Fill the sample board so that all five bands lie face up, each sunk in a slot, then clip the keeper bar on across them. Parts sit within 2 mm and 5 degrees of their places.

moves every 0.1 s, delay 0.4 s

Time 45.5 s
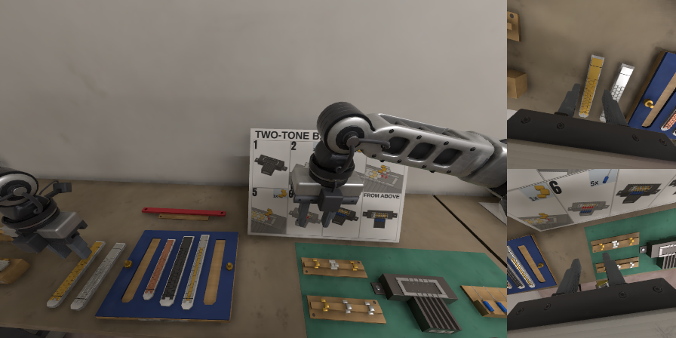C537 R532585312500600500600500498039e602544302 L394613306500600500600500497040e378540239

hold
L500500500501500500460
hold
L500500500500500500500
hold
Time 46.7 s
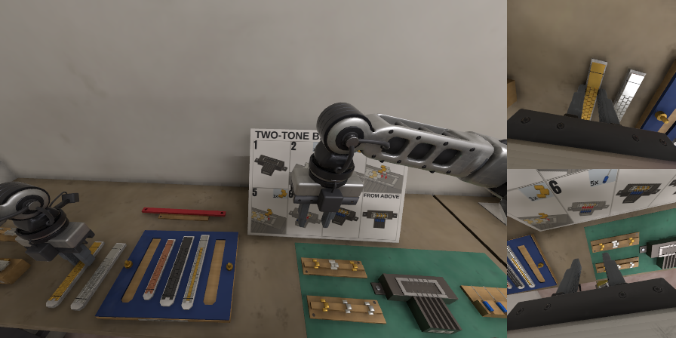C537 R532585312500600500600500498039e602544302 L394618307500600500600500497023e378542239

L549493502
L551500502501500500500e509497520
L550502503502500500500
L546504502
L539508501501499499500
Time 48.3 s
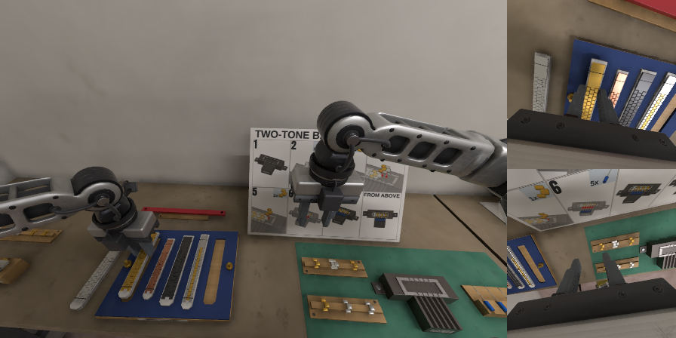C537 R532585312500600500600500498039e602544302 L433611309500600504600500499023e387540254

L500503497
L500504498498500500500
L501504499496500500500
L501503499496500500500
hold
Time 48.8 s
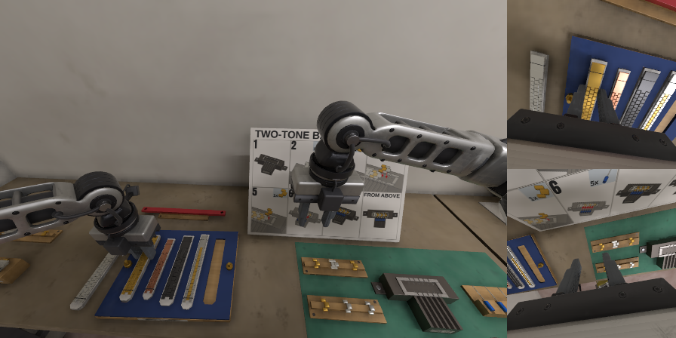C537 R532585312500600500600500498039e602544302 L434614308500600504600500498023e386541254

hold
L500501499500500500515
L500501499500500500512
hold
L500500501
L500499501
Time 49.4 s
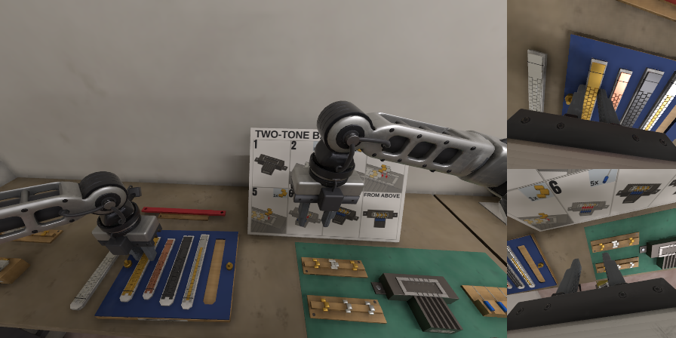C537 R532585312500600500600500498039e602544302 L434615308500600500600500498023e387542255

L500491500
L499480500
L492471499
L483469497500501500500
L471477496
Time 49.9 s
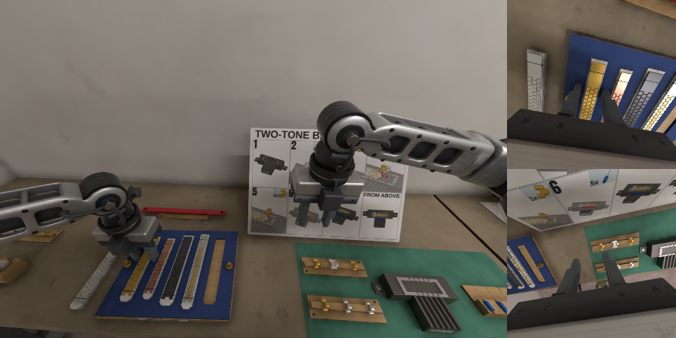C537 R532585312500600500600500498039e602544302 L434615308500600500600500498035e387541255

L462489497500502500507e487491478
L458499496499502500500
L460504496500502500500
L470509497
L482511498500501501500
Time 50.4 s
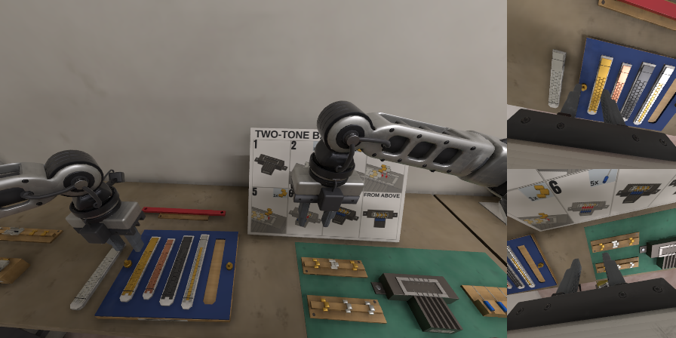C537 R532585312500600500600500498039e602544302 L424602307500600501600500497035e382535247

L492508500
hold
L500500500
hold
L500501500
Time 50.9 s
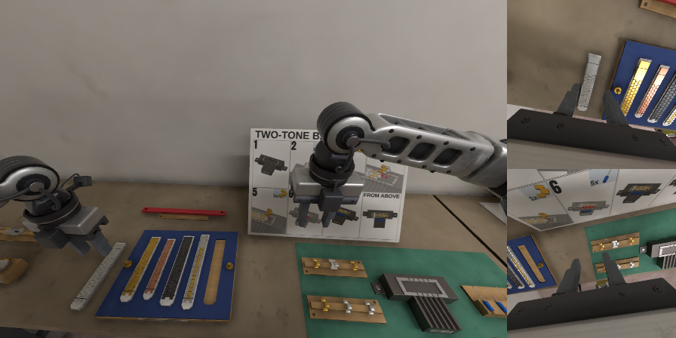C537 R532585312500600500600500498039e602544302 L409605305500600500600500494042e379537241

L500509500
L500519500
L500525500
L499526500
L500521500
L500514500
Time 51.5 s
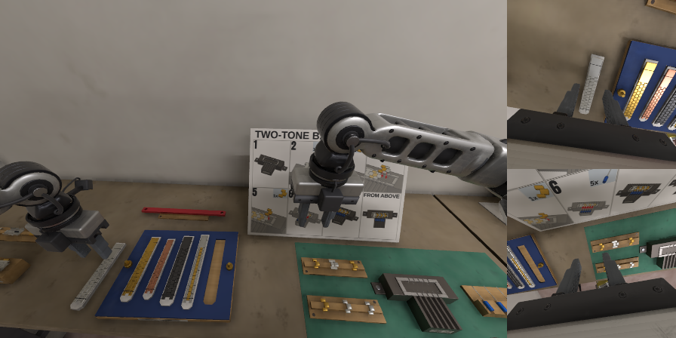C537 R532585312500600500600500498039e602544302 L409609305500600500600500494042e379539241

L500507500500500499500
hold
L500500500500500500500
L500500500500500500460
L500500500500500500460
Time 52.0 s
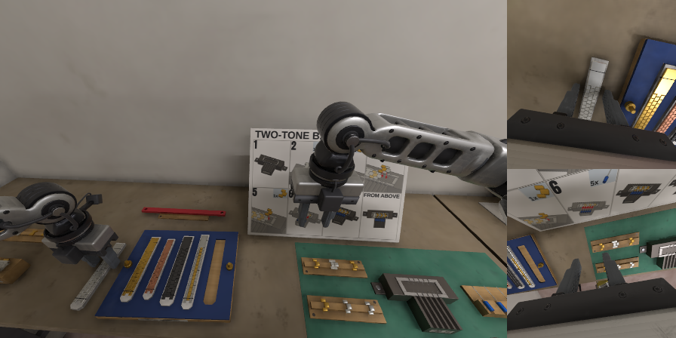C537 R532585312500600500600500498039e602544302 L408619305500600500600500494042e380543242

L500500500500500500466
hold
hold
hold
hold
